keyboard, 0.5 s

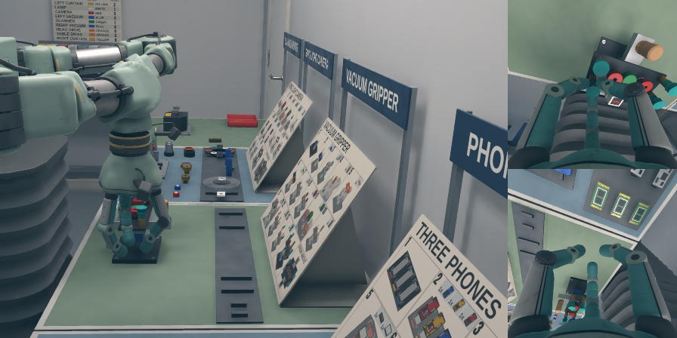R -178 373 821, 0 100 0, -99 0 10, 25, tips 0 -21 146, 18 11 147, -18 10 147. L -250 396 1172, -3 100 -2, 78 1 -63, 14, tips 0 15 146, 12 -7 146, -14 -8 146. Base. Camera 523, 1 28 96, 100 -4 0

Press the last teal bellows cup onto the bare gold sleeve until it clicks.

R> x1 L> a1 f5 x14
